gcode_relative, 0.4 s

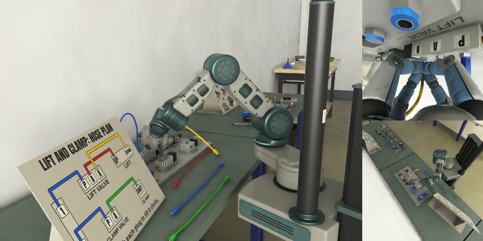R 628 167 71, 75 -31 -58, 64 56 53, 4, tips 0 -10 153, 7 0 152, 0 13 156, -13 0 155. Base. Camera -464 916 521, 74 -62 -26, -65 -76 -3

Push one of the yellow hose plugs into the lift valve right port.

G91 G1 X-0.6 Y-0.1 Z-3.9 A0.3 B0.0 C-0.2 S0.0
